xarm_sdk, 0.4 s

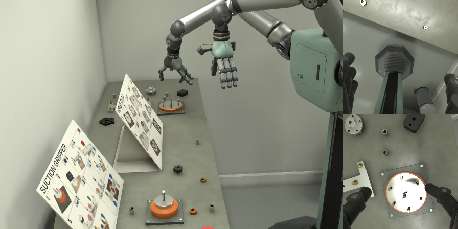R 521 -597 151, -2 -34 -94, -90 41 -13, 79, tips 0 -54 145, 23 98 133, 0 43 146, -23 98 133. L 482 -53 325, 0 0 -100, 0 -100 0, 126, tips 0 76 145, 23 -74 147, 0 -74 147, -23 -74 147. Base. Camera 1049 1274 826, -24 -88 -41, -96 29 -5
right.set_servo_cartesian([521.4, -597.3, 150.6, -172.2, -18.5, -116.7])
right.set_gripper_position(535)
right.move_thumb(0.0, -53.7, 145.3)
right.move_index(23.0, 97.9, 133.3)
right.move_middle(0.0, 43.4, 146.4)
right.move_ring(-23.0, 97.9, 133.3)
left.set_servo_cartesian([482.3, -53.4, 325.3, -179.9, 0.1, 0.0])
left.set_gripper_position(850)
left.move_thumb(0.0, 75.8, 144.9)
left.move_index(23.0, -74.1, 146.5)
left.move_middle(0.0, -74.1, 146.5)
left.move_ring(-23.0, -74.1, 146.5)
base.move(0.0, 0.0, 0.0)

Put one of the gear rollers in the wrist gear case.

right.set_servo_cartesian([544.6, -642.4, 96.2, -181.5, -28.5, -89.2])
right.set_gripper_position(333)
right.move_thumb(0.0, -40.0, 145.3)
right.move_index(23.0, 102.3, 129.0)
right.move_middle(0.0, 25.1, 146.5)
right.move_ring(-23.0, 102.3, 129.0)
left.set_servo_cartesian([482.7, -53.5, 325.3, -179.9, 0.1, 0.0])
